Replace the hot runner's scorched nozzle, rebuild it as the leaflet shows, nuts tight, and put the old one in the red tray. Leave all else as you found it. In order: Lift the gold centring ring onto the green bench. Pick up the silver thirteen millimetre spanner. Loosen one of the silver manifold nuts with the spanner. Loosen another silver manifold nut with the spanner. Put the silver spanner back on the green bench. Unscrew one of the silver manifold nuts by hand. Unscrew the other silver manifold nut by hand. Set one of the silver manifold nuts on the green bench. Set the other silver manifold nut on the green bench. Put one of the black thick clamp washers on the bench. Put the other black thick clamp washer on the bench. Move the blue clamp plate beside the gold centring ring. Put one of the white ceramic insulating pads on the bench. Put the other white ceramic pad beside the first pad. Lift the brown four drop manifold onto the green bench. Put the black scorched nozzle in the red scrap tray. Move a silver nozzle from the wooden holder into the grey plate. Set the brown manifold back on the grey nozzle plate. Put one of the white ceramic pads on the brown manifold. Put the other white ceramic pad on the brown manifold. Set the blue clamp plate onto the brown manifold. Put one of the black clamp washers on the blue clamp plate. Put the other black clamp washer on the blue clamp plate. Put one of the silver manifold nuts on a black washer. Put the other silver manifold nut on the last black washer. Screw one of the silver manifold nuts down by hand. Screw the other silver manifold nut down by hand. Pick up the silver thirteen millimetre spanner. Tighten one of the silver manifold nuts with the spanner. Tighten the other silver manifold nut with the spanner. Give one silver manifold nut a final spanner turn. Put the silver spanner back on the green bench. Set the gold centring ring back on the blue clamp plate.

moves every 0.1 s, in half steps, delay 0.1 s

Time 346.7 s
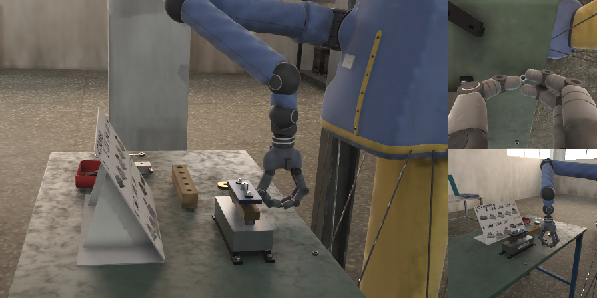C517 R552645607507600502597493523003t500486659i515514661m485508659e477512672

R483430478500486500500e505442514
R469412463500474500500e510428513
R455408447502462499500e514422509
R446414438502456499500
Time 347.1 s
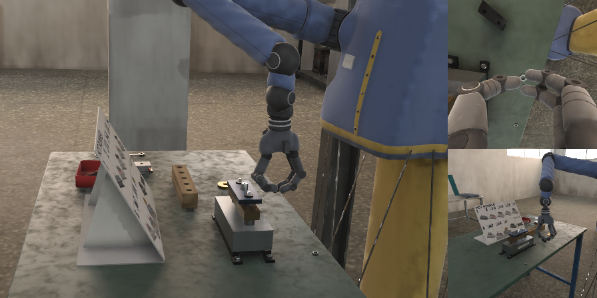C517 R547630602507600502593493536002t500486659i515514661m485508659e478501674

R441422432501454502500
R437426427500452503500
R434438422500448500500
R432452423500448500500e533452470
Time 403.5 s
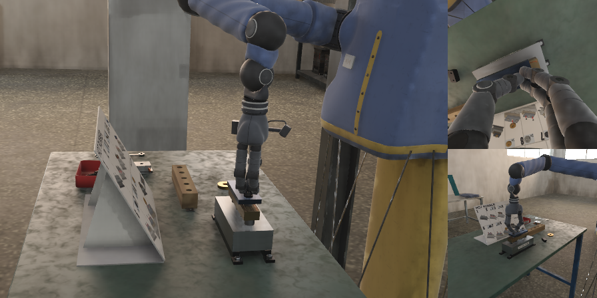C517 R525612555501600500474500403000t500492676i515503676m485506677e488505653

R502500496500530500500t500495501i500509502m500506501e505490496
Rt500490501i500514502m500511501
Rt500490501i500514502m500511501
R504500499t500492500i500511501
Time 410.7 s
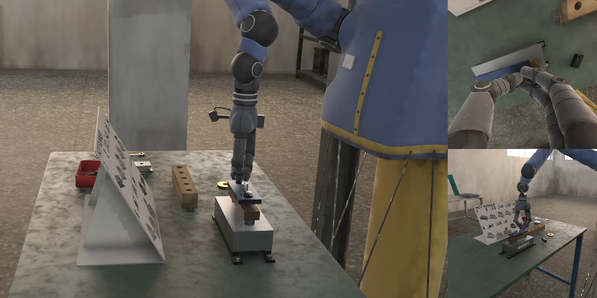C517 R520612575500600499528501596000t500489676i515506676m485505676e496466665

R501502504502602499500
R501502504502604499500e474540509
R501502504500604500500
R504502505501602502500
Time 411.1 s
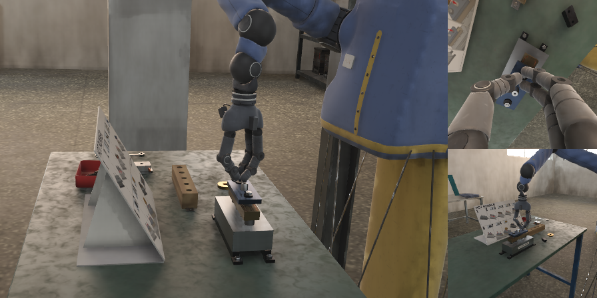C517 R520612575501600500581500559000t500488676i515507676m485505676e490474668

R504502505502602499500e479542506
R504502505502604499500
R505502504500604500500
R507502502500604500500t500503499i500499500e482540503
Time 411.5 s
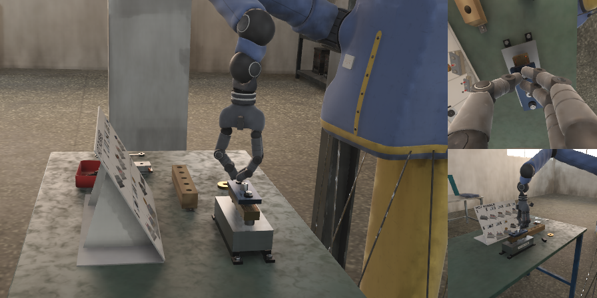C517 R519612576500600499598500478000t500489676i515507676m485505677e486482670

R507502502502600499500
R507502502502598499500
R507502500502600499500e487536502
R507502500500598500500
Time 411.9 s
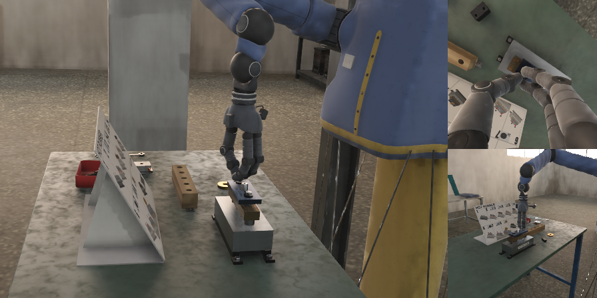C517 R520612576500600500565499424000t500489676i515507676m485505677e482490672

R507502500500598500500
R506502498500598500500e490534500
R506502498500598500500
R506502495500600500500
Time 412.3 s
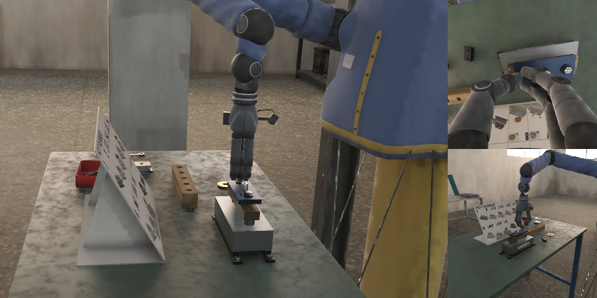C517 R520612577500600499490499401000t500489676i515506676m485505677e480496673

R505502496500588500500e495528496
R503500498500550500500t500499499i500504501m500504500e504498495
R503500498500516500500t500494500i500510502m500510501
Rt500492501i500513502m500513501e503492498
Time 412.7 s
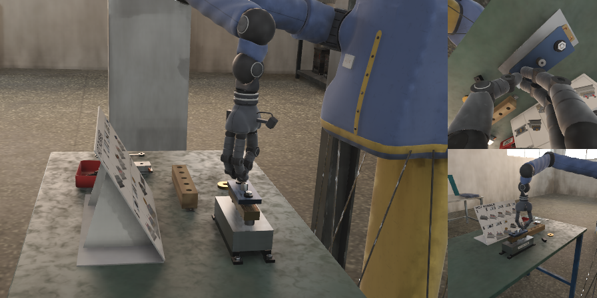C517 R521612577500600500444500417000t500488676i515506676m485506677e479499672

Rt500492501i500512502m500510501
Rt500496501i500507501
Ri500502500
hold
Ri500499500
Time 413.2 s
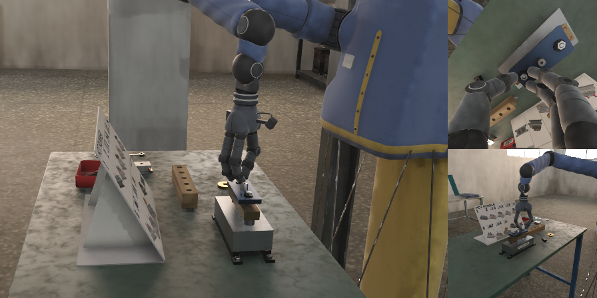C517 R521612576500600500443500418017t500480677i515519678m485519678e480498672

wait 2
R502498499500460500500
R502498499500420500500e508480497
R500498500501404502500
R500498500501400502500
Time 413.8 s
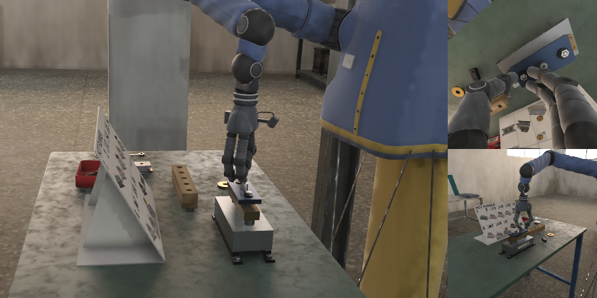C517 R520612576500600500468500405016t500480677i515519678m485519678e480496672

R500496500500400500500e512470496
R499498498500400500500
R500496497500402500500
R500498497500402500500e512472496
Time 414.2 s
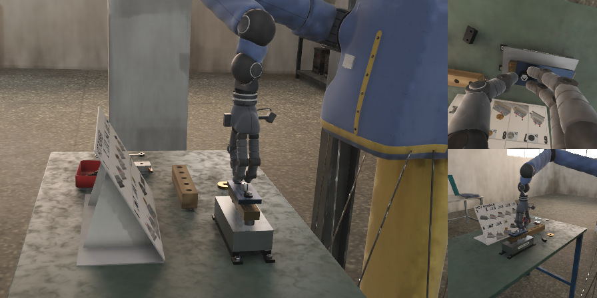C517 R520612576500600500539500408016t500480677i515519678m485519678e483489671

R500498497500402500500
R502498499500400500500e517466492
R503498498500398500500
R502496496498396501500
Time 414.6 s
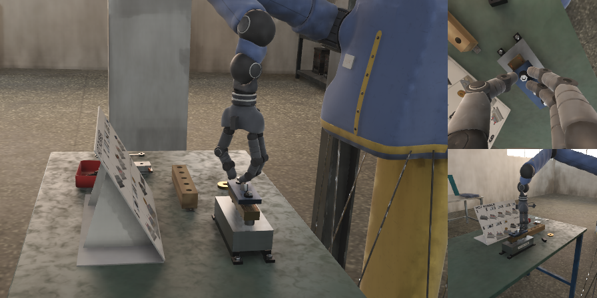C517 R520612576501600500590500457016t500480677i515519678m485519678e486482670

R502498496500396500500e520468490
R503498498500398500500
R505498496500396500500e525464486
R505498496500396500500
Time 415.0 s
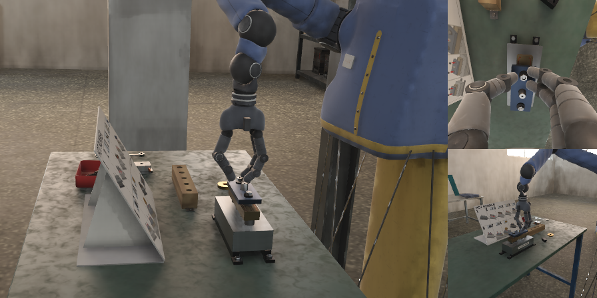C517 R520612576500600500595499530016t500480677i515519678m485519678e490474668

R503498498498396501500
R504498499498398501500e526466488
R504496499500396500500
R504496499501398502500
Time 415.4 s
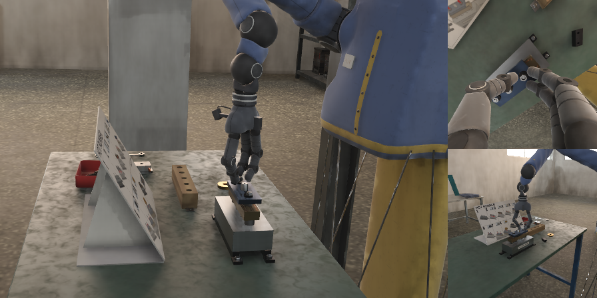C517 R520612575500600500556500583016t500480677i515519678m485519678e496466665

R504498499500398500500e532468486
R504498499500396500500
R504498499500396500500
R504496499500398500500e534468485
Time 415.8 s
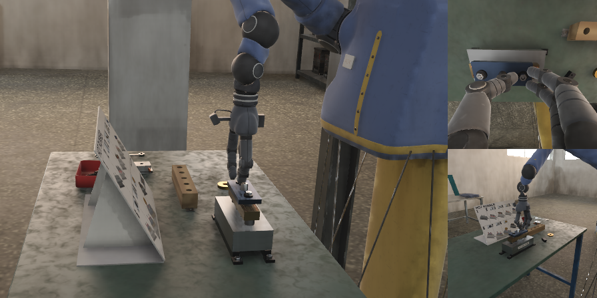C517 R520612575500600501484499599016t500480677i515519678m485519678e504458661

R506498501500396500500
R504498502500396500500
R504498502500396500500e537470482
R501498502500398500500
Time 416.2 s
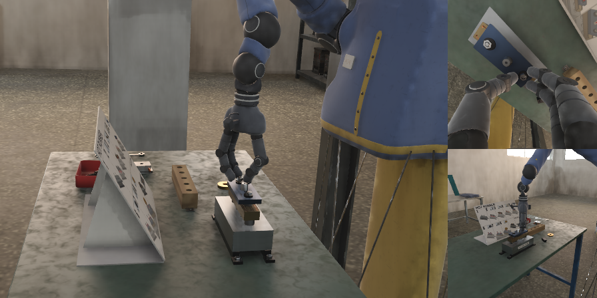C517 R521612575500600500415500553016t500480677i515518678m485519678e511451658

R501498502500396500500
R504500502500408500500t500506500i500495500m500495500e537478482
R503498500500448500500
Rt500506500i500495500
